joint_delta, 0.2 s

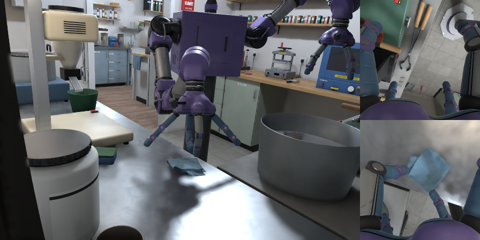R joints 30 -1 97 61 -151 -111, 655 -259 68, 24 -2 -97, -96 12 -24, 76, tips 0 -47 179, 146 0 158, 0 48 179, -146 0 157. L joints -1 137 118 -70 81 -93, 444 405 299, 0 0 -100, 0 -100 0, 195, tips 0 110 179, 110 0 179, 0 -110 179, -110 0 179. Camera 1398 -534 414, -91 27 -31, 27 96 7

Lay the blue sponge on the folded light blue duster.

R503503498509494503499t500500500i500500500m500500499r500500500 L499502500502499500500
